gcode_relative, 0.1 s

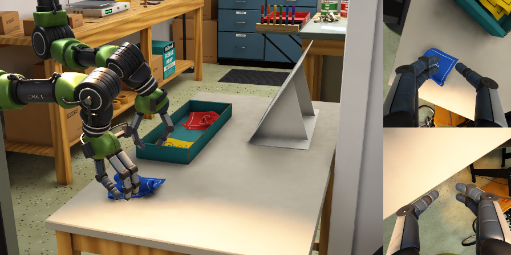R 509 -200 102, 40 -2 -92, 86 -35 38, 32, tips 0 -25 146, 12 24 147, -12 24 147. L 448 92 100, -5 -4 -100, 87 48 -6, 31, tips 0 25 145, 12 -24 147, -12 -24 147. Base. Camera 1007 -1136 621, -32 89 -34, 94 33 -1

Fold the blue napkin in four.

T1 G91 G1 X-1.3 Y-0.5 Z-0.5 A-1.8 B-0.4 C3.8 S32.7
T2 G91 G1 X3.0 Y1.8 Z-0.5 A0.6 B-0.4 C-3.1 S31.3
